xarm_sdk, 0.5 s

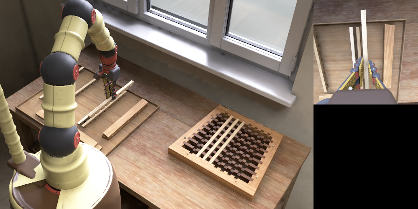R 557 258 105, 0 1 -100, -3 -100 -1, 13. Base. Camera -485 -761 1388, 59 43 -68, 58 -81 0
arm.set_servo_cartesian([557.0, 257.7, 105.0, -179.5, 0.3, -1.5])
arm.set_gripper_position(85)
base.move(0.0, 0.0, 0.0)

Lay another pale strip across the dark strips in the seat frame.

arm.set_servo_cartesian([583.6, 143.4, 109.8, -180.0, 0.1, -1.5])
arm.set_gripper_position(56)
base.move(0.0, -0.1, 0.0)
